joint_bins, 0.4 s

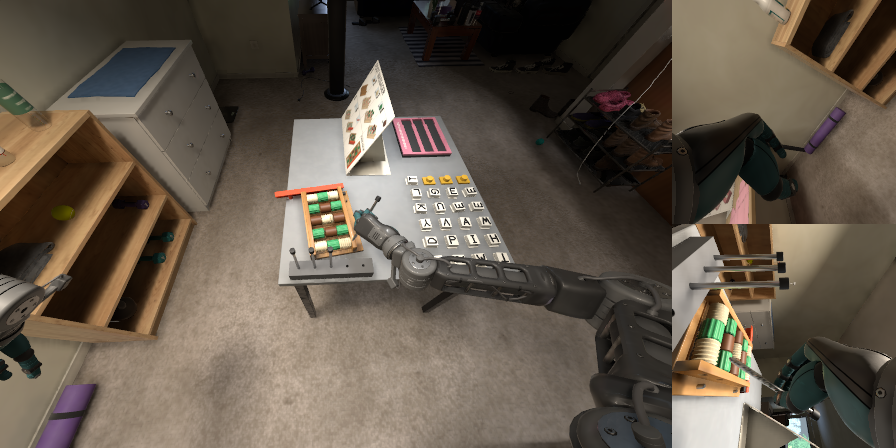R joints 29 66 -59 128 -25 -48 36, 541 -238 150, 78 -36 -52, 58 74 35, 4, tips 15 37 124, 24 55 125, 7 56 125, -10 42 56. L joints 105 73 -116 103 57 -110 89, 427 545 185, -47 16 -87, -28 -96 -2, 21, tips 15 -21 124, 15 -72 125, 7 -44 74, -10 -41 66. Torso joints 374. Base. Head -20 57. Camera 225 -24 695, 51 -19 -84, -35 -94 0

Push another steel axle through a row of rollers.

142 121 141 112 187 114 132 0 128 128 128 128 128 128 128 128 128 128 128 128 128 128 128 128 128 128 128 56 128 128 128 128 128 128 128 128 128 128 128 128 128 128 128 128 128 128
